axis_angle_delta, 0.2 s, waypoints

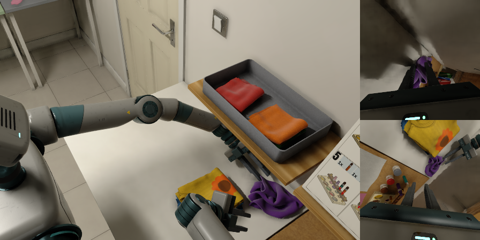R 560 -287 217, 66 -12 -74, 67 53 51, 29. L 836 -122 34, 24 -83 -50, 49 -34 80, 32. Base. Camera 165 -545 1115, 37 58 -73, 84 -54 0

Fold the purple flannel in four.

right position: 0.0 0.0 0.0
left position: 0.1 -0.2 0.0; rotation: 0.78 -0.62 -0.10 0.2
base: 0.0 0.0 0.0
